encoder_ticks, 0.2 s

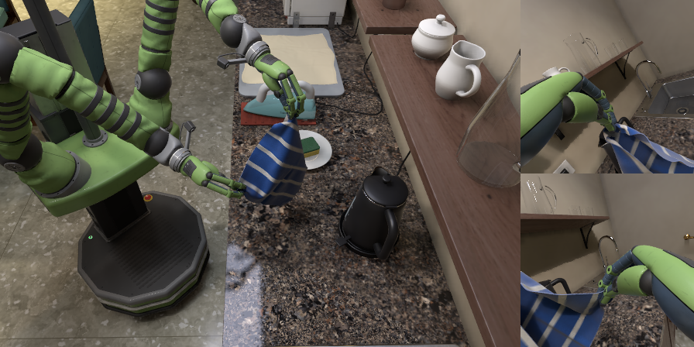R joints -47 32 -11 122 41 -53 15, 642 98 234, 65 54 -53, 76 -50 42, 0, tips 12 37 145, 24 42 144, 7 49 146. L joints -11 -3 -2 113 -98 12 81, 656 266 389, 57 -3 -82, -82 4 -57, 0, tips 13 -36 146, 22 -45 142, 6 -48 142. Torso joints 480. Camera 1096 -303 991, -45 47 -76, 72 70 1
1515,2415,1927,3431,2513,1439,2221,0,12,37,145,24,42,144,7,49,146,1928,2014,2023,3330,930,2181,2971,0,13,-36,146,22,-45,142,6,-48,142,480

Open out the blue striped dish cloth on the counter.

1493,2368,1889,3415,2554,1509,2058,0,17,68,140,18,26,135,6,35,138,1926,2024,2023,3332,880,2190,3022,0,17,-66,141,19,-31,135,6,-40,139,480
